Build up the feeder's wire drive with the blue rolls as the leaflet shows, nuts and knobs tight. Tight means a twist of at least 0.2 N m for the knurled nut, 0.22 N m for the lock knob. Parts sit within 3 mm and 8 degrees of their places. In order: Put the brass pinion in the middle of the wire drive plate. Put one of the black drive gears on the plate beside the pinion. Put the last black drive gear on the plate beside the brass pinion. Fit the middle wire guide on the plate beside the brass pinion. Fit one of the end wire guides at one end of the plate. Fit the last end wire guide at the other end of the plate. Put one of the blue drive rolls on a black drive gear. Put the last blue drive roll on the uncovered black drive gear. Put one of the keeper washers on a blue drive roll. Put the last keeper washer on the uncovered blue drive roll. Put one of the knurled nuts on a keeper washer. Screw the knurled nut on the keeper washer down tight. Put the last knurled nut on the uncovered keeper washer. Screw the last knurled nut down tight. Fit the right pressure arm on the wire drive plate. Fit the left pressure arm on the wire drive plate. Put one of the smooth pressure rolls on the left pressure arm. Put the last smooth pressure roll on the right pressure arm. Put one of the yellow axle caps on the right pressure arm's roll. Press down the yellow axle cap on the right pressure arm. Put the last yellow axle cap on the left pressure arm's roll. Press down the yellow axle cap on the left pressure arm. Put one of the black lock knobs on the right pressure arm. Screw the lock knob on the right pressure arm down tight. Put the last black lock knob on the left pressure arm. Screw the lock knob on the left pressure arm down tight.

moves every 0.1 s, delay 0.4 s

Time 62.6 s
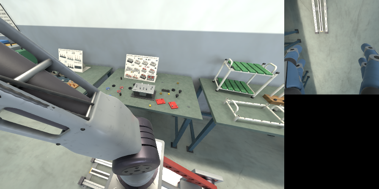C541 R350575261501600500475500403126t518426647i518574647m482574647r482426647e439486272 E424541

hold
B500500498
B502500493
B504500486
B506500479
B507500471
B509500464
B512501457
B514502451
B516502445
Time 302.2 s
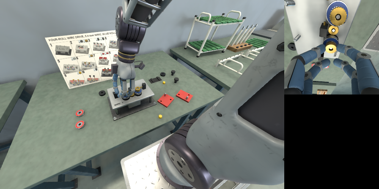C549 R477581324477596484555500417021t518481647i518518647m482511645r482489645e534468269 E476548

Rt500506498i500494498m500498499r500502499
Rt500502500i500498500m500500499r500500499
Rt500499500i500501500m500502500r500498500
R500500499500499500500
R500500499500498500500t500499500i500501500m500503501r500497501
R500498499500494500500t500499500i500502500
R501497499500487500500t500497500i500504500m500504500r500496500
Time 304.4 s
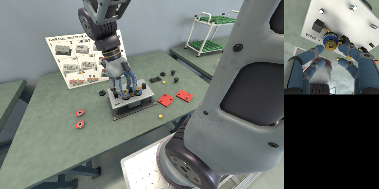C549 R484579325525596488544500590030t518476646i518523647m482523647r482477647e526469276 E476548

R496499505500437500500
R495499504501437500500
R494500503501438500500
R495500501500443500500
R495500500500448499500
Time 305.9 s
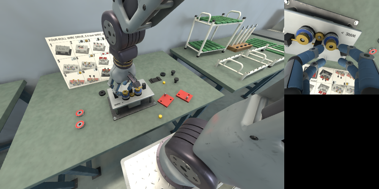C549 R478579329482596521425500434030t518476646i518523647m482523647r482477647e545469257 E476548

R500505497501461500500
R501505497500471500500
R500503498500484500500
hold
hold
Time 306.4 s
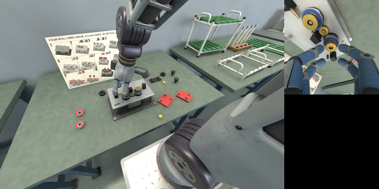C549 R477580326472596501495500400030t518476646i518523647m482523647r482477647e541468260 E476548

hold
Rt501503500i500497500m500497500r500503500
Rt501505500i500495500m500495500r500505500
Rm500495500r500505500
R500500500500501499500t500501500i500499500m500499500r500501500
R500500500500502499500t500507497i500490496m500490496r500510496
R500500500500503500500t500514494i500481492m500482492r500518492
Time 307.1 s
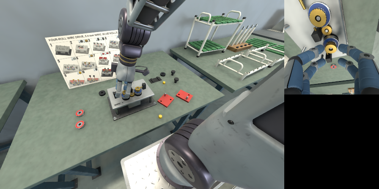C549 R477581325472596496515500401029t518477646i518522647m482522647r482478647e538468263 E476548

R500500501500509501500t500511496i500485494m500487495r500513495
R500500502500517500500t500512496i500485494m500492497r500508497
R500500503500529500500m500496499r500504499
R500500504500539500500i500485495
R501499504500543501500t500511497
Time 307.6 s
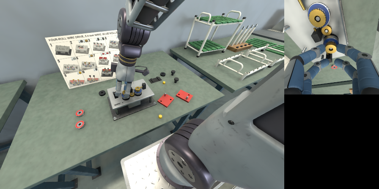C549 R477581326472596496513500401020t519481646i518517646m482510643r482490643e538468263 E476548

R501499504500542501500
R502500504500541501500t500510497i500485495m500497499r500503499
R502500503499541500500t500509497i500487496m500499500r500501500
R502500503499541500500t500508497
R503500503500541500500i500488496m500499500r500501500
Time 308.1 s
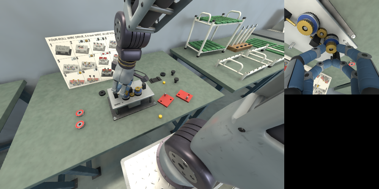C549 R477581327474596511463500407020t519482646i518518646m482506642r482494642e542469259 E476548

R503500502500542501500t500507497i500489496m500501500r500499500
R504500501500543501500t500506498i500490497
R504500501499545501500i500489496
R505501501499549500500t500508497i500487495m500498499r500502499
R505501500499553500500t500510497i500485495m500497499r500504499
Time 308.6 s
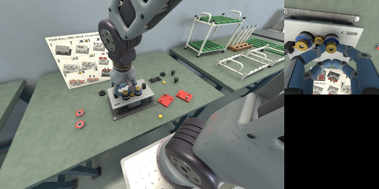C549 R479581330487596525412500453020t519482647i518518646m482507643r482493643e543469259 E476548

R505501498500557500500t500510496i500485494m500496498
R506500497500560500500r500503499
R505501496500562500500i500486495m500497499
R504501495500563500500
R503501495500563500500
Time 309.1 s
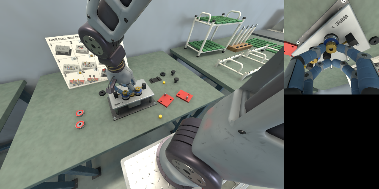C549 R482581330509596526405500532020t519481646i518518646m482507642r482493642e538468265 E476548

R502501494500563500500
R501501494499563501500
R500501494499562501500
R499501494500562500500
R497500495500563500500i500485494
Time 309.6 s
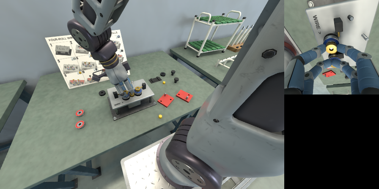C549 R484581327528596506481500598020t519482646i518518646m482507643r482494643e527469273 E476548

R496500496500563500500t500511496i500484494m500496498r500504498
R495501497499563501500m500495498
R495501498499562501500t500512496i500484494r500505498
R495500499500563501500m500495498
R495500501500563500500
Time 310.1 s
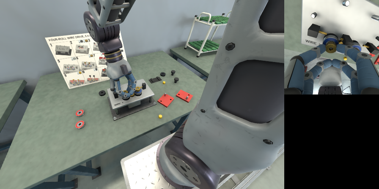C549 R483581323518596479578499563020t519481646i518517646m482507643r482494643e525469278 E476548

R495500502500563500500
R496500503500555501500
R497500502500544501500t500512496i500486495m500496499r500503499
R498500502500529500500t500511496i500487495m500497499
Rr500502499
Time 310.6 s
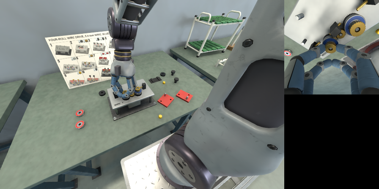C549 R479581323489596474592500461020t519480647i518517646m482506642r482494642e530469274 E476548

Ri500488496m500498499
Rt500510496r500501499
Ri500489496m500499499
Rt500507497i500492497
Rt500502499i500497499m500499500r500501500
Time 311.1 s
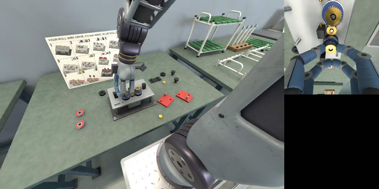C549 R477581324476596486550499413020t519481647i518517646m482506643r482494643e535468267 E476548

Rt500499500i500501500m500500501r500500501
Rm500501500r500499500
R500500500500498500500t500499500m500501500r500499500
R500499499500494500500i500501500m500502500r500499500
R501497499500487500500t500497500i500503500m500504500r500496500
R502496498500474500500t500497500i500504500
R503496498500461500500i500502500m500503500r500496500
R504497497500449500500t500499500i500501500m500508502r500492502
R506498497500442500500t500501500i500501500m500509503r500491503
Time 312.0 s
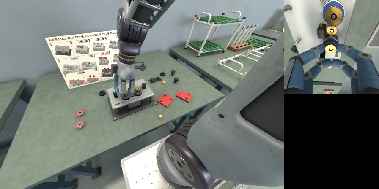C549 R477581324476596485551500414024t519478646i518519646m482508643r482492643e535468268 E476548

R506499499500439499500t500502500m500509503r500492503
R506500500500438499500r500495502
R506501502500438500500m500503501r500497501
R506501503500438500500m500502500r500498500
R504500504501438500500
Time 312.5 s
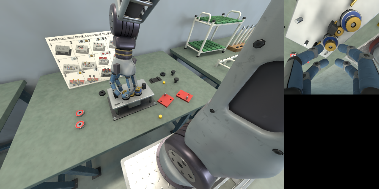C549 R480579322491596473595500469030t519475647i518522646m482517645r482483645e531469274 E476548

R503500504500438499500m500501500r500499500
R503500505500438499500
R502501506500438500500
R500500506500438500500
R498500506500438500500
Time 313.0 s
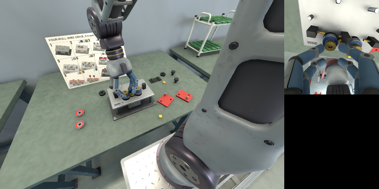C549 R483580324519596480573500569029t519477646i518523646m482522646r482478646e526469277 E476548

R497499505501438500500
R497500505501438500500
R496502504501438500500
R495504503500440500500
R495504502500450500500
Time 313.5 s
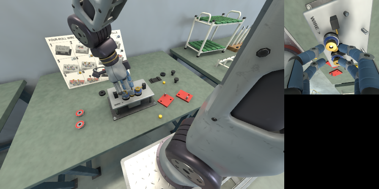C549 R484580328527596507474500597029t519477646i518523646m482523646r482477647e529469272 E476548

R496505501500463500500
R498503501501480500500
hold
R500500500500499500500
hold
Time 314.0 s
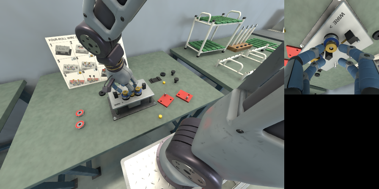C549 R481581330508596527404500528029t519477646i518523646m482523646r482477647e538468264 E476548

hold
hold
Rt500504500i500497500m500497500r500504500
Rt500505500i500495500m500495500r500505500
Rt500505500r500505500
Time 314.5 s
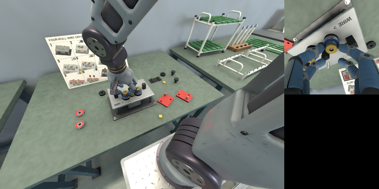C549 R481582330503596528401500511029t519477646i518523646m482523646r482477647e540468263 E476548

R500500500500501500500t500501500i500499500m500499500r500501500
R500500500500502500500t500510496i500486495m500487495r500513495
R500500500500503500500t500519492i500474488m500475489r500525488
R500500500500509500500t500522490i500470485m500473486r500527486
R501500500500518500500t500519491i500473487m500485492r500515492
R503500499500531500500t500519492i500475489m500488495r500512495
R504500498500543500500t500517493i500478491m500491496r500509496
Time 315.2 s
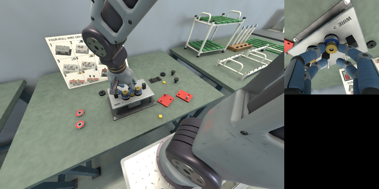C549 R481582330503596528401500512021t519481647i518519646m482516646r482484646e540468263 E476548

R504500497499549500500t500515494i500480492m500492497r500508497
R504501497499551501500t500514495i500482493m500494498r500506498
R503501496500551501500t500512496i500483494m500496499r500504499
R503500496500552500500t500511496i500485495m500497499r500503499
R502500495500552500500t500510496i500487495m500499499r500502499
